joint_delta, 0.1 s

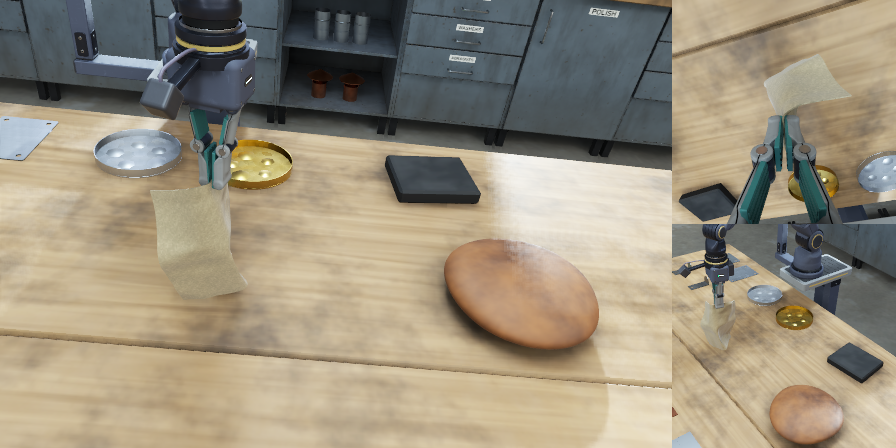R joints -2 31 17 87 -10 64 34, 561 111 180, 0 0 -100, -22 -98 0, 2. Camera 1067 213 499, -80 5 -59, -1 99 11

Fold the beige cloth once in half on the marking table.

R500500500500500500500498
